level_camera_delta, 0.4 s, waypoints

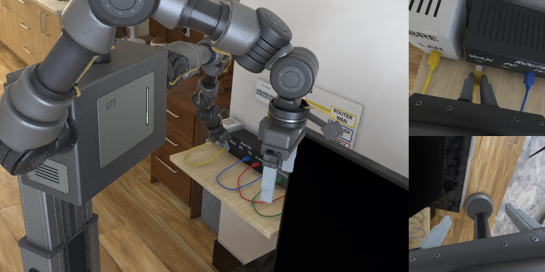R 163 449 716, 0 100 0, -45 0 -89, 110. L 144 931 1721, 40 87 30, 60 0 -80, 14. Base. Camera 1781, 3 46 89, 100 -6 0

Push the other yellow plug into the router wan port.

R500500500500500500500 L503499504500500500486
